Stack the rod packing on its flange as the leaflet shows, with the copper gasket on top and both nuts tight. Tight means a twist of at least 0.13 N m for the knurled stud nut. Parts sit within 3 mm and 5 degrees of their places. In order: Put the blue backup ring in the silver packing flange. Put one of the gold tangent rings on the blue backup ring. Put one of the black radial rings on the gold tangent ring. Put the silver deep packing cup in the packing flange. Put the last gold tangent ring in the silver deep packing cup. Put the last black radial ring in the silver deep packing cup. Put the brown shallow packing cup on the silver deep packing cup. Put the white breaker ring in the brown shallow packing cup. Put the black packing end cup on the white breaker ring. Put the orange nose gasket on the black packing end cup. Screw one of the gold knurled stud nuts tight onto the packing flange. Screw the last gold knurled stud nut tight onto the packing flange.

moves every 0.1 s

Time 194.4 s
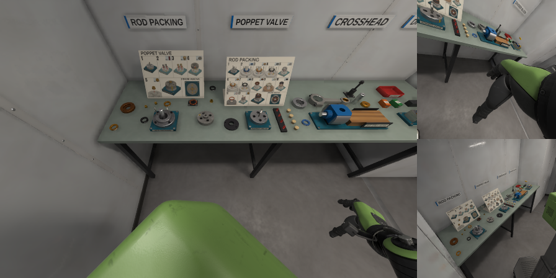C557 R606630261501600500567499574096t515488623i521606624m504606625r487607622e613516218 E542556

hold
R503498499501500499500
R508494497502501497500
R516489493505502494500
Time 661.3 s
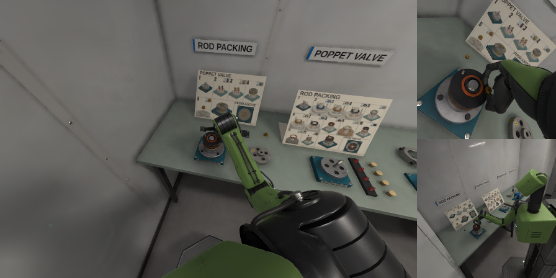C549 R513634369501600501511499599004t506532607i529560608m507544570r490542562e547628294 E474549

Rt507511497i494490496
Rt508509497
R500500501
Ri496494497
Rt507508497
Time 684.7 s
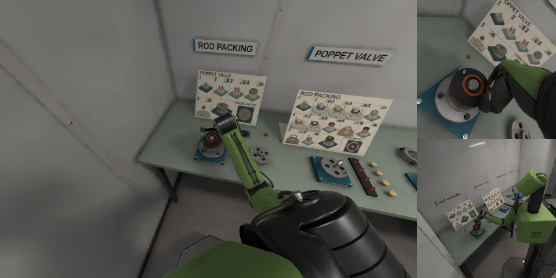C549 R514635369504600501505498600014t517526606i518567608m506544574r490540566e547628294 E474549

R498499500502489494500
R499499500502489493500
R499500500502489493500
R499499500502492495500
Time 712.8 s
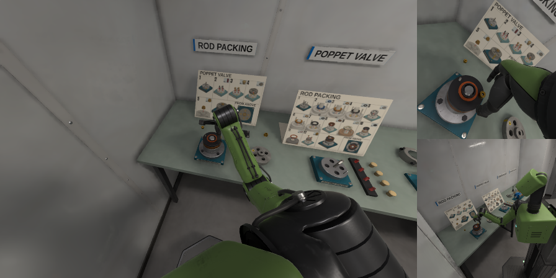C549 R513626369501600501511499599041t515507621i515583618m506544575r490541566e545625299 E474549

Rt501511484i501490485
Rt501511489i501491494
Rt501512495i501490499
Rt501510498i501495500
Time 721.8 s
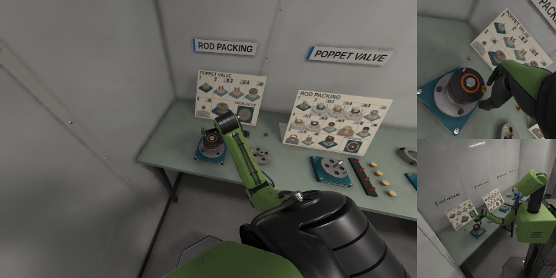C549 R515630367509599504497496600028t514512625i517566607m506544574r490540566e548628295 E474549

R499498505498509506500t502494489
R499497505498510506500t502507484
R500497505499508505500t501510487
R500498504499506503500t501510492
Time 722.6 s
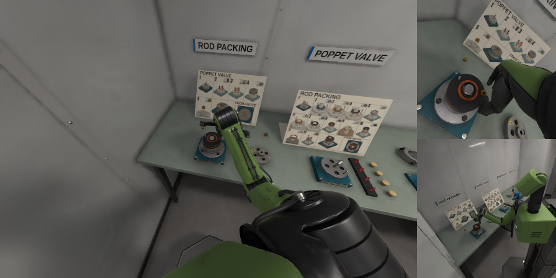C549 R514628370501600501513499599016t516523606i518564606m506544573r490540565e546626298 E474549

Rt500505499i500498499m500500499r500500499
Rt500502500i499504501m500500501r500500501
hold
R500500500500499500500
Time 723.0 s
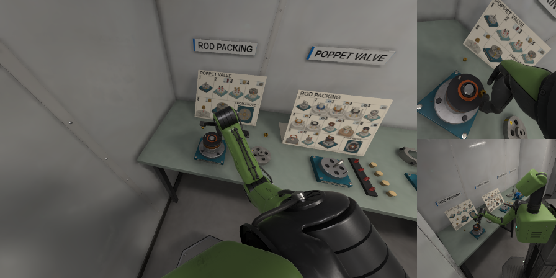C549 R514628370501600501512499599015t516526606i517568607m506544574r490540566e546626298 E474549

R500503500501496498500i500501501
R499507500501492496500
R499510500502490495500
R500510500502490494500
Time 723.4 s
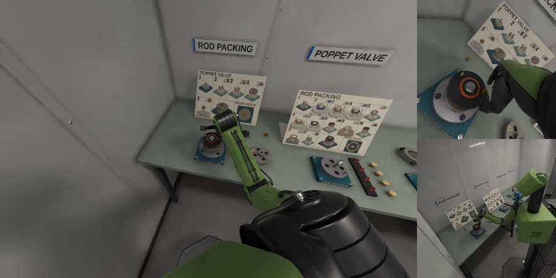C549 R514631370506600503501497600015t516526606i517568608m506544574r490540566e547627296 E474549

R500510499502490494500
R500509499502490495500
R499507499501494497500
hold
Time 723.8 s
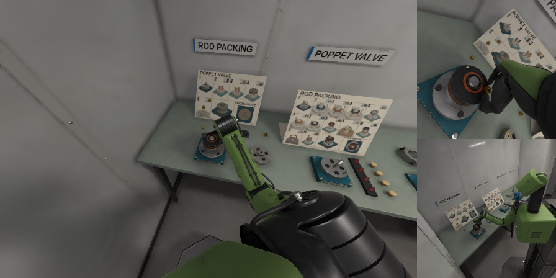C549 R514635370512599506491495599015t516526606i517568608m506544574r490540566e548628293 E474549

hold
hold
R501499499500500499500t501505500i500495500
R502499499
R502499499i501495500
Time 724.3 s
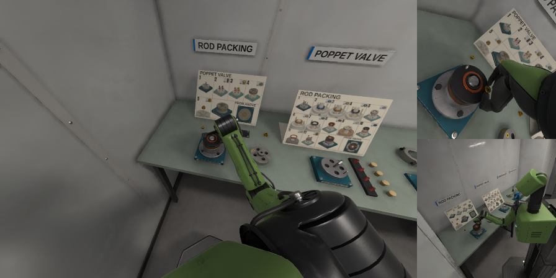C549 R515634369513599506490495599009t517530606i518564608m506544574r490540566e548628293 E474549

R501500499501500500500i501495500
Rt500501500i501495500
Rt500502500i500495500
Rt500501499i500497498
Rt501508496i502491494m500500498r500500498
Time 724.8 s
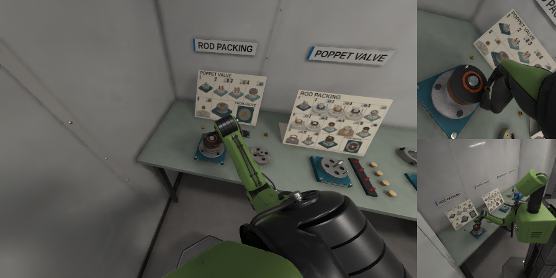C549 R515634369513599507490494599006t517531606i518560608m506544574r490540566e549628292 E474549

Rt502515492i503485490m500500497r500500497
Rt502516492i503484490m500500497r500500497
Rt502517491i502482489m500500497r500500497
Rt501517491m500500497r500500497
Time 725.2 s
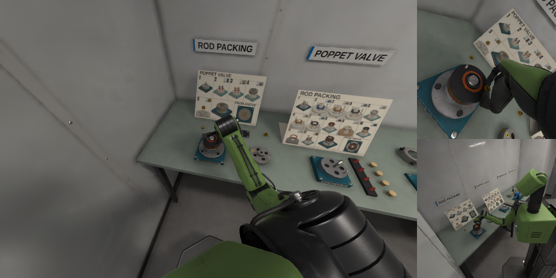C549 R515634369513599507490495599005t517532606i519560608m506544570r490540562e549629293 E474549

Rm500500497r500500497
Rm500500497r500500497
hold
Rm500500497r500501498
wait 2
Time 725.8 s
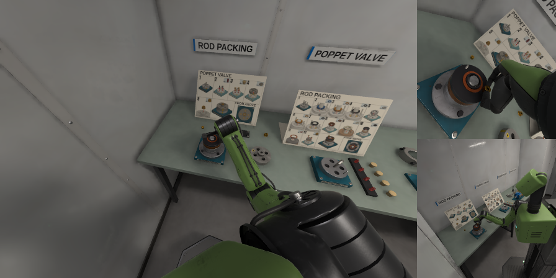C549 R515634369513599507490495599005t517533606i518560608m506544565r490541557e549629292 E474549

Rm500501498r500501499
hold
R501500500
Rr500501499
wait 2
R501499500
R501498500
R501497500
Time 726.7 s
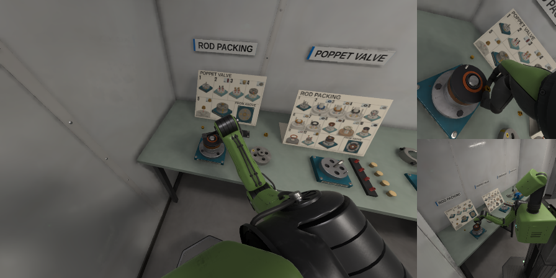C549 R515634369513599506490495599005t517532606i518560608m506545563r490543556e549628292 E474549

hold
R501498500500500500500
hold
hold
R500497500
R499497501
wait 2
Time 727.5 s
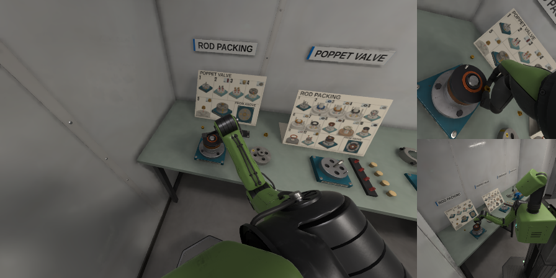C549 R515634369513599506490495599005t518532607i518560608m506545563r490543556e549628293 E474549

hold
R500496501
R500495501
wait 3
R499493500
R499491500
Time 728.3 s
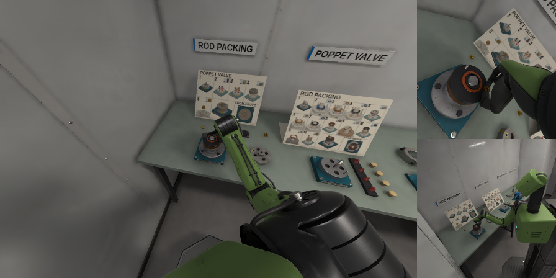C549 R515634369513599506490496599005t518532607i518560609m506545563r490543556e549628293 E474549

hold
R499492500501500500500t502518489
hold
R499492500
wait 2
R499490500
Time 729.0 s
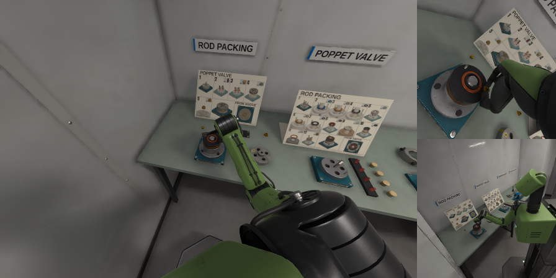C549 R515634369514599505490496599005t519532607i518559609m506545563r490543556e549628293 E474549

R499488500
hold
R498493499t501519488i504481488
Rt501521487
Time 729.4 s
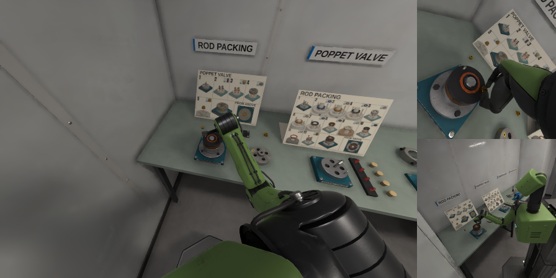C549 R515632369514599506490496599005t519532608i518558609m506545563r490543556e548628294 E474549

R498494499
hold
hold
R499497499504499502500t500512494i502490494
R500499499507499503500t500500499i500500499
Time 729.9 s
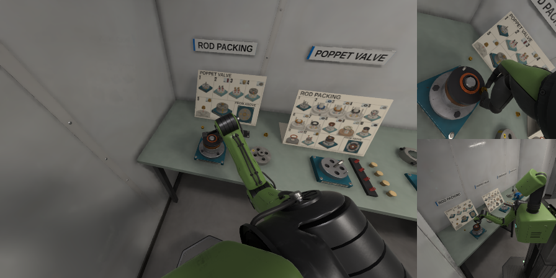C549 R515632369512599510490491599005t519532609i518558610m506545563r490543556e549628293 E474549

R500500499506499502500t500499500i500502500
Rt500497501i500503500
R499504500501497498500t500495500i499505500
R499507500501495496500t499491500i498511499m500499504r500499504
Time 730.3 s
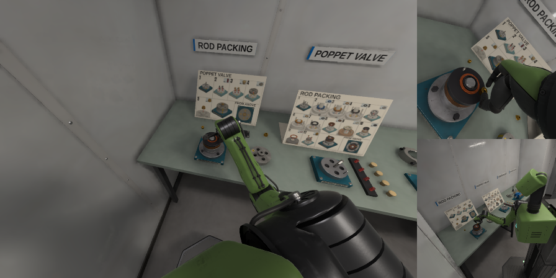C549 R515632370512598515487487598011t519528609i518562609m506545563r490543556e551629291 E474549

R499508499501493495500t499495499i499509498m500498507r500498506
R499507499501493496500t499499498i500505499m500498507r500497507
R500505499501496497500m500500506r500499505
Rm500501504r500500504
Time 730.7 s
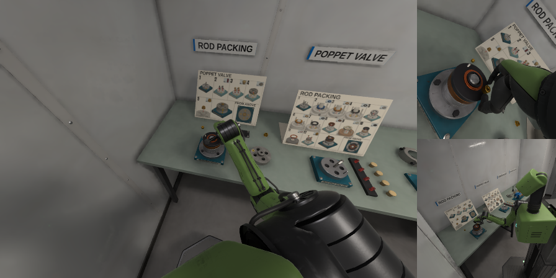C549 R515635370516597517479486597016t518525607i517569608m506543572r490540564e552630289 E474549

Rm500501503
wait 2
Ri500499500
R499499498t500505500i500494500
R498498497
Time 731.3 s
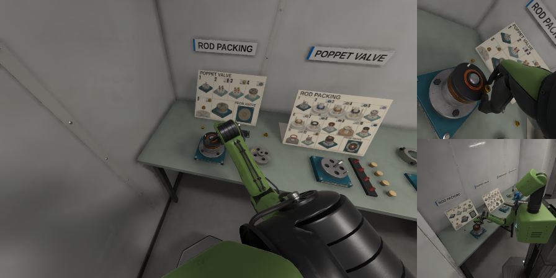C549 R515635370516597517479487597014t518526607i517567608m506544574r490541566e552630289 E474549

R498498498500500500500i501494500
R499499499i501494500
Rt500501500i500499499
Rt500502500
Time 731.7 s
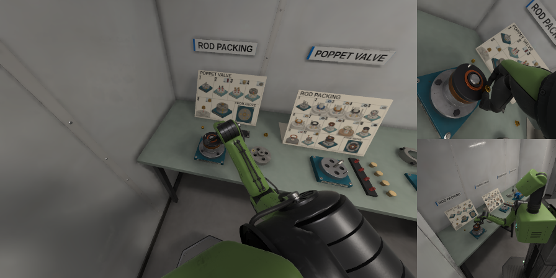C549 R515634369516597517479487597008t518530607i518563609m506544574r490541566e552630288 E474549

Rt500503500
Rt500504500
R500500500t500504500
Rt500500499
Rt501505496i502492496m500500499r500500499
Rt502512493i503486493m500500497r500500497
Rt502517491i504483490
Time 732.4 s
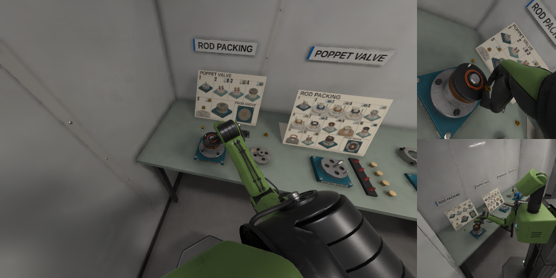C549 R515634369516597517479487597004t518533606i519562607m506544573r490541564e552630288 E474549

Rm500500497r500500497
Rt502517491i504483491m500500497r500500497
Rm500500497
R499499500t502517490m500500497r500500497
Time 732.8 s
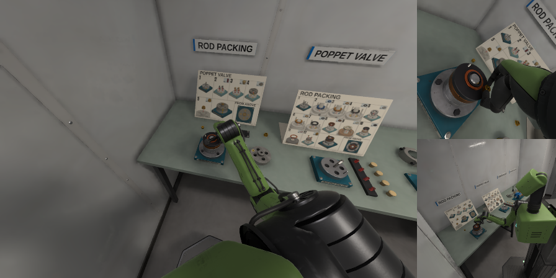C549 R515634369516597517479487597004t518534606i518562608m506544569r490541561e552630289 E474549

hold
Rm500500497r500501497
hold
Ri504483490m500500497r500501498
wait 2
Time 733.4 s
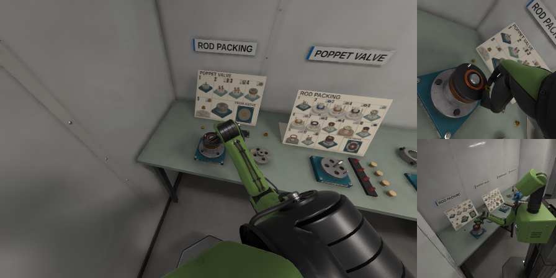C549 R515634369516597517479487597004t518534606i518562608m506544563r490542556e551630289 E474549

R499499500499505504500m500501499r500501499
R500499500498511508500
R500499500497514510500
R500499500496515510500
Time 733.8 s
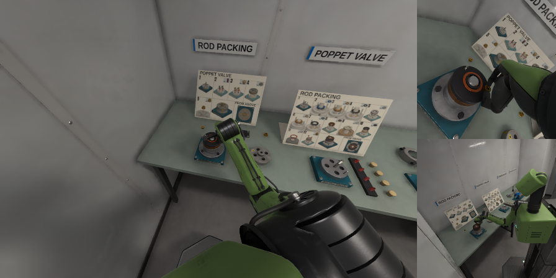C549 R514634369509599512491488599004t516534607i518562608m506545563r490543556e551629290 E474549

R500499500496515509500
R501500500496514508500
R501500499498509505500
R500499499499504502500
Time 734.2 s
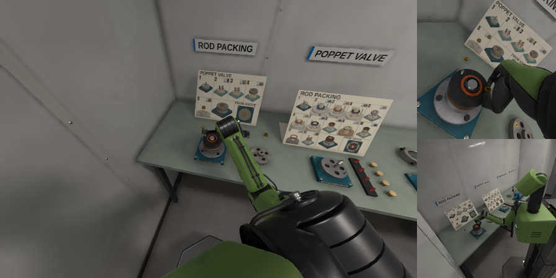C549 R514634369499600507510493599004t514533607i518561607m506545563r490543556e551629291 E474549

Rt506518489i503484491
hold
hold
hold
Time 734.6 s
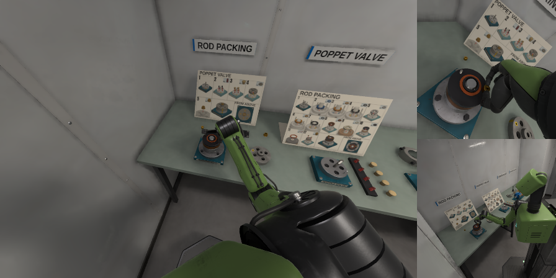C549 R514634369499600506511494599004t517534607i522561608m506545563r490543556e550629292 E474549

hold
hold
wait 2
Rt505518488i499484490
hold
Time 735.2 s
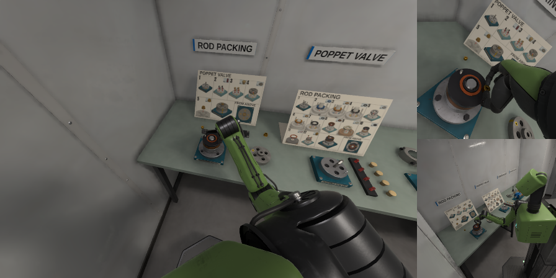C549 R514634369499600506511494599004t516534607i522561608m506545563r490543556e550629292 E474549

R498499500500500500500
R500500500499504502500
R501501500498509505500
R502501500497511506500
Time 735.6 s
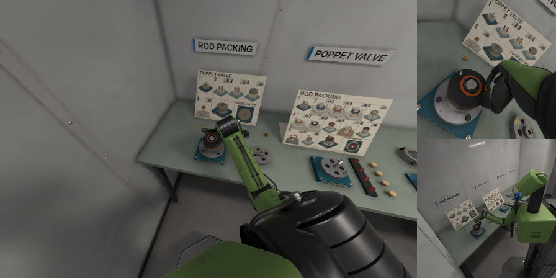C549 R514634369497600505514495599004t516534607i520561608m506545563r490543556e550628292 E474549

R502501500497511505500
R502501500497507503500t507519488i501484491
hold
hold
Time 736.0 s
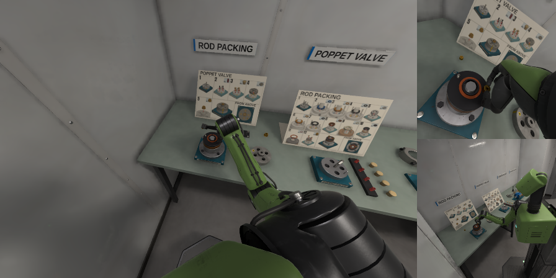C549 R515634369492600503526500596004t516533607i519561607m506545563r490543556e550628293 E474549

hold
hold
hold
hold
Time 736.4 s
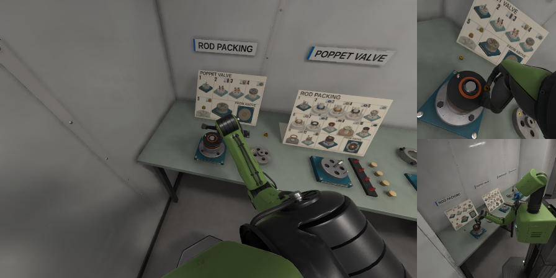C549 R515634369492600503526500597004t517533607i519561607m506545563r490543556e550628293 E474549

Rt507519488i502485492
R500500500
R500500500499504502500
R498500501497509505500
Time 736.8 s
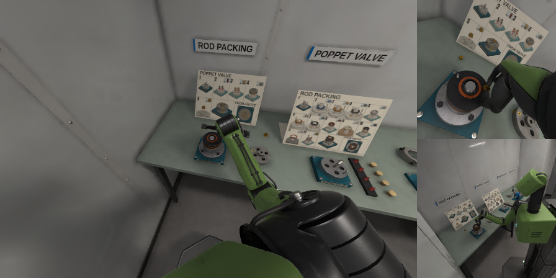C549 R515634369491600502528500596005t518533607i519561607m506545563r490543556e550628293 E474549

R498500501496511506500
R498499501497510505500
R499499501498507503500
hold
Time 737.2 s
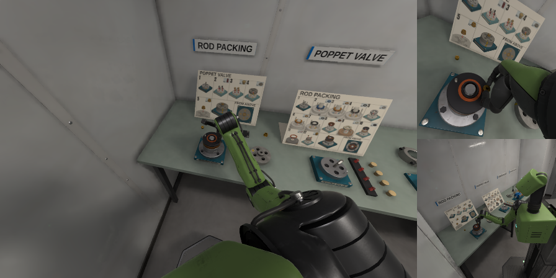C549 R515634369485599500539506592005t518533607i519561607m506545563r490543556e548627295 E474549

hold
hold
hold
hold
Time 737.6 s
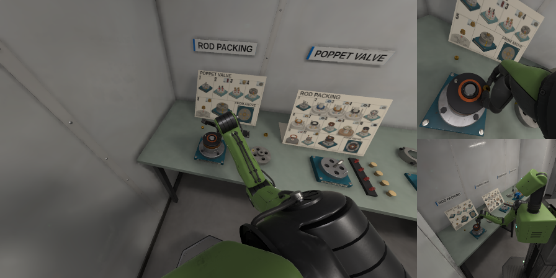C549 R515634369484599500540506591005t518533607i519561607m506545563r490543556e548627295 E474549

hold
hold
hold
hold
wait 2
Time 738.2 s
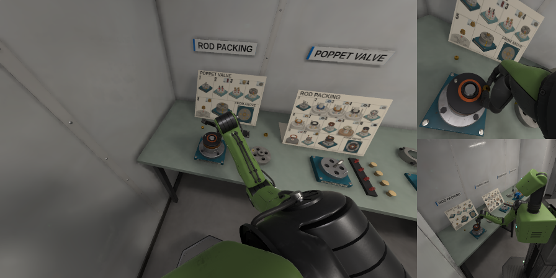C549 R515634369484599500540506591005t519533607i519561607m506545563r490543556e549627295 E474549

hold
hold
hold
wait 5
Rt503511495i501492497
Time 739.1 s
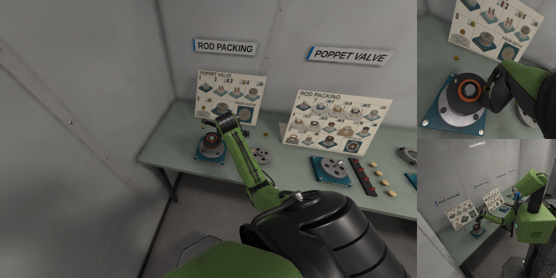C549 R515634369484599500540506591005t519533607i519561607m506545563r490543556e549627295 E474549

R498500501499499500500t499500500i500499500
R498500501500495498500t500498500i500501500
R498501501502490495500t500497500i500503500
R498501501503487493500t501496501i500504500
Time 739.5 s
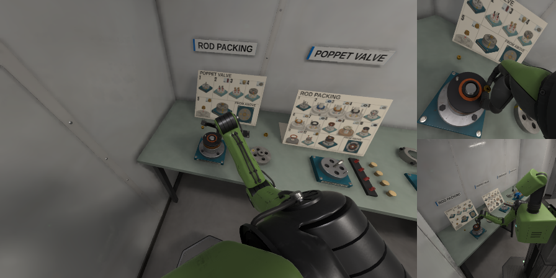C549 R515634369488599500534504594008t518531607i519562607m506545563r490543556e549627295 E474549

R499500500503486493500t500495501i499506500m500499503r500499503
R500500500503486492500t499496500i499504500m500499506r500499505
R500500500503486492500t499498498m500500506r500499506
R499500500504487492500m500500506r500499506
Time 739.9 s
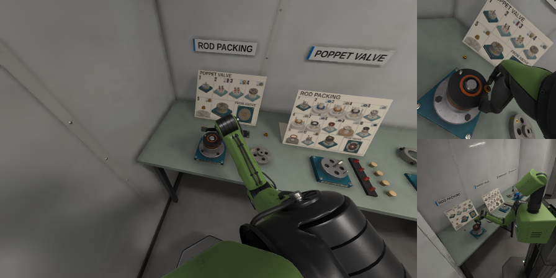C549 R515635369498600503515498599015t518526607i518568608m506544568r490542560e549628293 E474549

R499499500504487493500m500500506r500499505
R500499500504487492500
R500499500503488492500r500499502
R500500500502492495500
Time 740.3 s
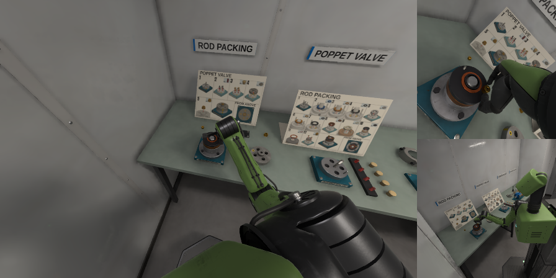C549 R515634369509599509494491599015t518526606i518568608m506544574r490540566e551629291 E474549

hold
hold
hold
Rt500505500i500495500
hold
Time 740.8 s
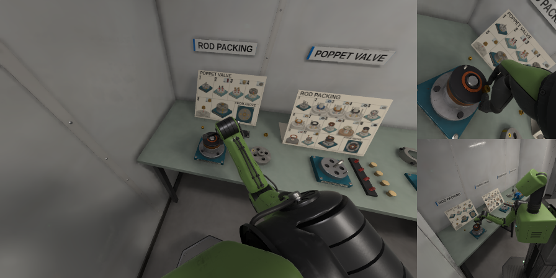C549 R515635369510599510493491599012t518528606i518565608m506544574r490540566e551629291 E474549

Ri500495500
Rt500502500i501495500
Ri501495500
Rt500502500i500499500
Rt500504498i501494497m500500499r500500499
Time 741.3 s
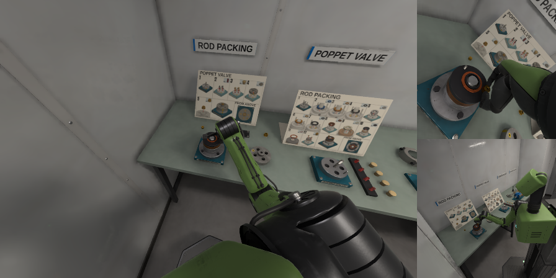C549 R515634369510599510493491599006t518531606i518561608m506544574r490540566e551629291 E474549

Rt501511495i502488493m500500497r500500497
Rt502516491i504483489
Rm500500497r500500497
Rt502518491i504482490m500500497r500500497
